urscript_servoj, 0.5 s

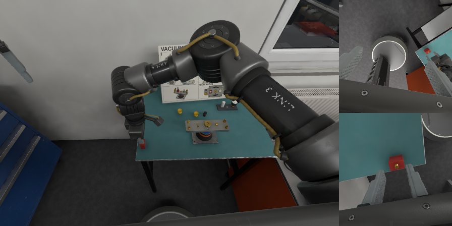R joints 97 -15 -113 84 -66 10 103, 450 84 82, 0 -1 -100, -100 6 0, 36. L joints 161 42 -133 121 -76 46 -167, 391 342 420, 0 0 -100, 61 -79 1, 110. Torso joints 759. Base. Camera 125 -4 629, 63 -6 -78, -9 -100 0
servoj([1.6926, -0.2619, -1.9740, 1.4605, -1.1541, 0.1663, 1.7937]) # right
rq_move(171) # right
servoj([2.8074, 0.7268, -2.3293, 2.1085, -1.3260, 0.8073, -2.9231]) # left
rq_move(0) # left
set_torso([0.759])
set_base([0.000, 0.000, 0.0000])

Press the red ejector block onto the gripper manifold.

servoj([1.6777, -0.2751, -1.9847, 1.4399, -1.1430, 0.1576, 1.7735]) # right
servoj([2.8066, 0.7267, -2.3294, 2.1077, -1.3255, 0.8073, -2.9235]) # left
set_base([0.000, 0.000, -0.0002])
